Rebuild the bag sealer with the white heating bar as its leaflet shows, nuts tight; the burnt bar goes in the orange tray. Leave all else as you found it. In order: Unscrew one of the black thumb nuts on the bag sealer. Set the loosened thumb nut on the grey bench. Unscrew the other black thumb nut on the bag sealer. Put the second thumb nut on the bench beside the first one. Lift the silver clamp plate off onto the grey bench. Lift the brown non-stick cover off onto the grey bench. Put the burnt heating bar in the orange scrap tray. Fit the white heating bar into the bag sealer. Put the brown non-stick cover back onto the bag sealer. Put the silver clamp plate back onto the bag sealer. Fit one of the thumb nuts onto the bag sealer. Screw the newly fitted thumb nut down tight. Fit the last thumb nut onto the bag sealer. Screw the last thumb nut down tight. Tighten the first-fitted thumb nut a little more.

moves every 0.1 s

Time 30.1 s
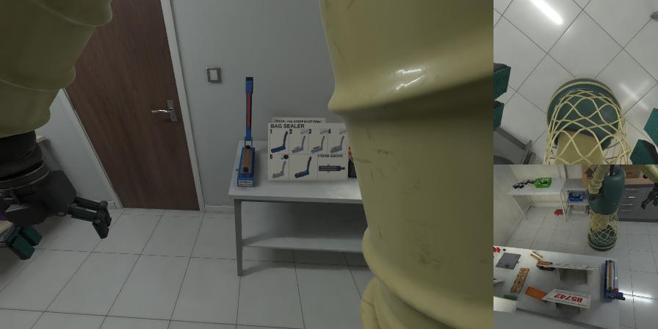C533 R407585310500600500593500536112e506463289 E479533

hold
R500499500
R500495500e500495500
R500490500e500490500
R500485500e500485500
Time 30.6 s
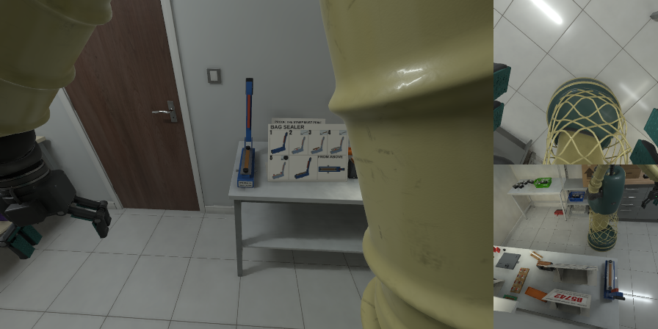C533 R407585310500600500593500536112e507463289 E479533

R500482500e500482500
R500478500e501479499
R500474499e502478499
R500475499e502478499
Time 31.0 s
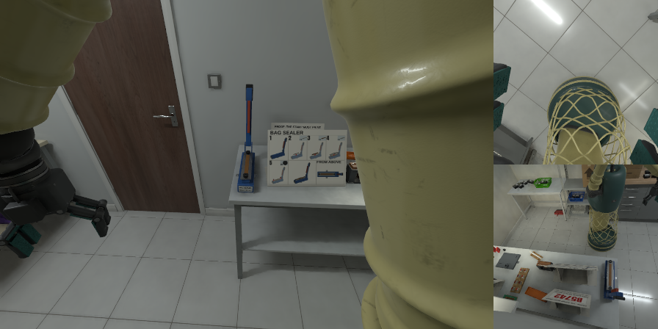C533 R407584310500600500593500536112e507463289 E479533

R500478500e500479500
R500480500e499480500
R500480500e500480500
R500481500e500480500
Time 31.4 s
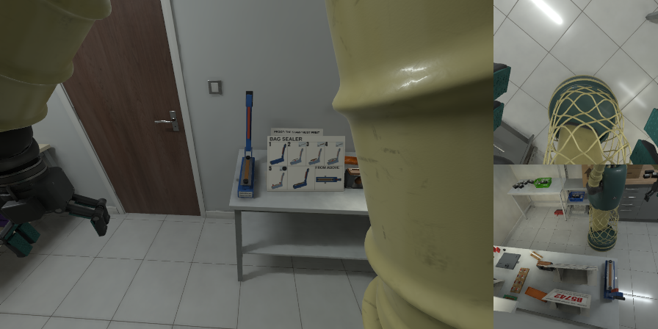C533 R407584310500600500593500536112e507462289 E479533

R500480500e500480500
R500480500e500480500
R500481500e500480500
R500480500e500480500
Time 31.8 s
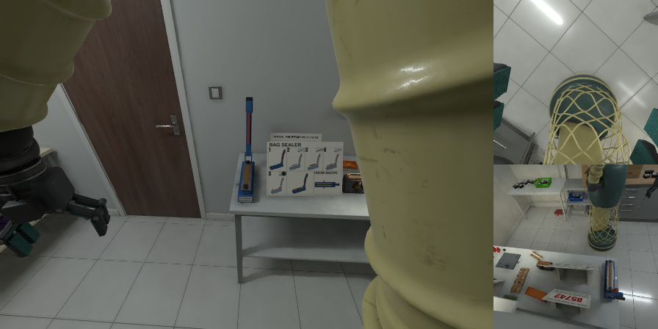C533 R407584310500600500593500536112e507462289 E479533

R500480500e500480500
R500481500e500480500
R500480500e500480500
R500480499e500480500
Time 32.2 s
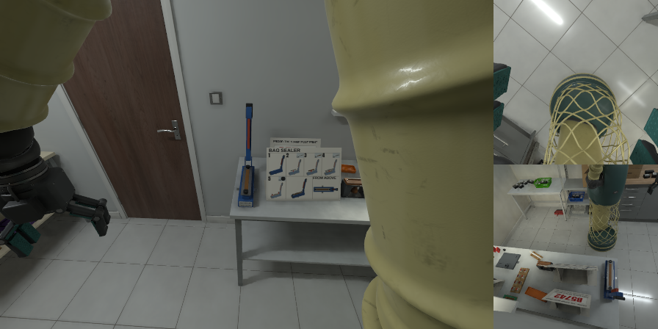C533 R407584310500600500593500536112e507462289 E479533

R500480499e500480500
R500480500e500480500
R500480500e500480500
R500480500e500480500
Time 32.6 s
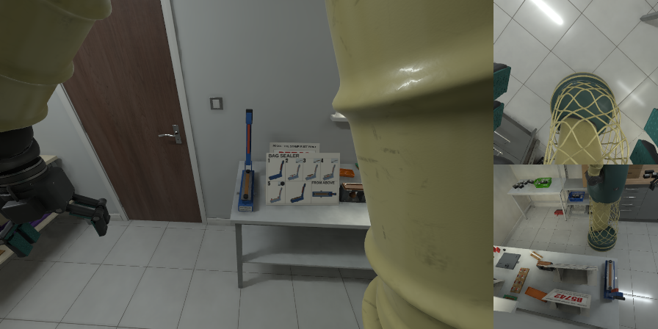C533 R407584310500600500593500536112e507462289 E479533

R500480500e500480500
R500481500e499480501
R500480500e499479501
R500480500e499479500
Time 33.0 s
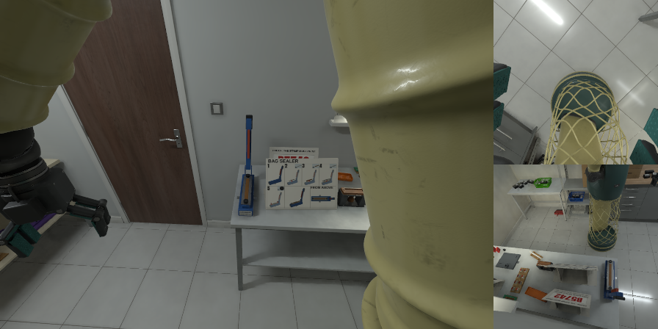C533 R407584310500600500593500536112e507461289 E479533

R500483500e498480500
R500488499e497484501
R500493500e499491501
R500497500
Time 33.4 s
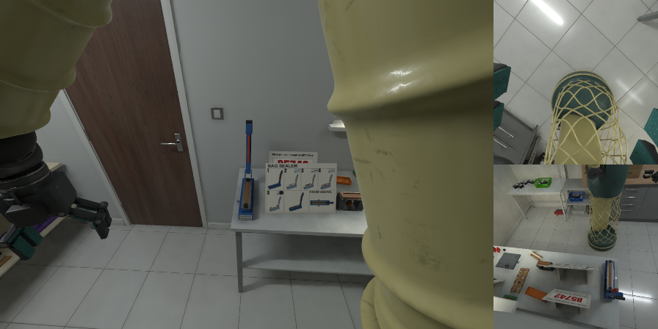C533 R407586310500600500593500536112e506463290 E479533

hold
hold
hold
hold
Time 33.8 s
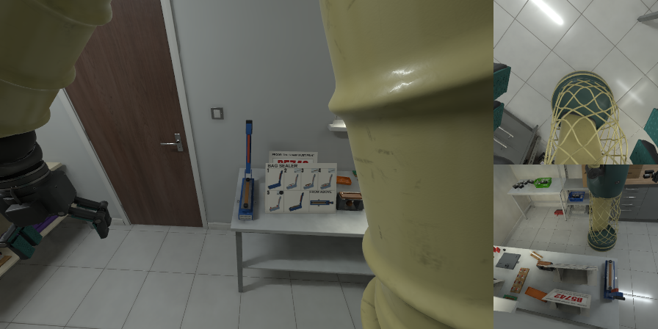C533 R407585310500600500593500536112e507463289 E479533

B501500498
B505500490
B511500477
B517499462
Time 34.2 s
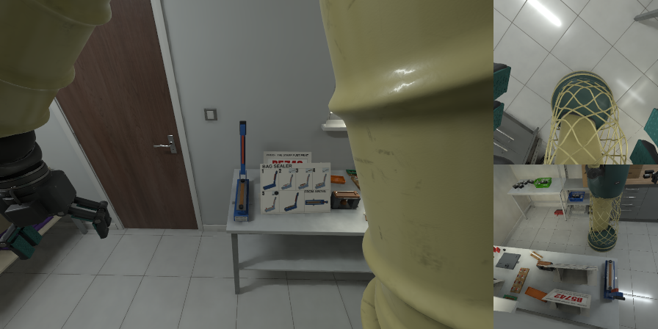C533 R407585310500600500593500536112e506463289 E479533

B523499450
R501500503 B528499441
B531498432
R501500501 B533498427
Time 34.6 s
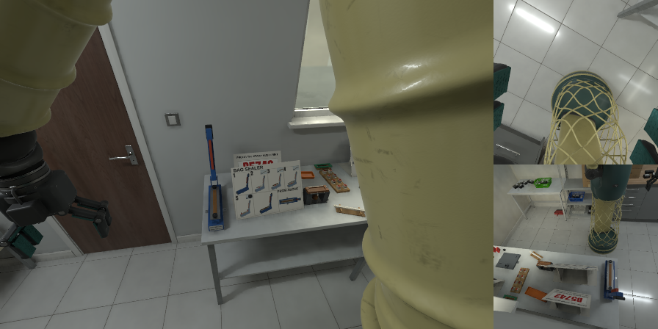C533 R407585311500600500593500536112e505463288 E479533

B534498428
B533498431
B530498436
B527498445
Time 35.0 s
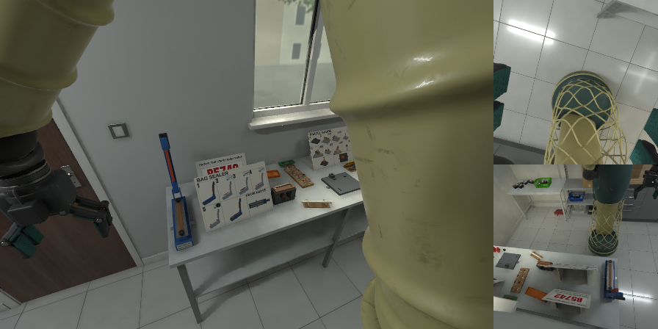C533 R408585311500600500593500536112e506463288 E479533

B521499457
B514499470
R499499497 B508500484
R498499496
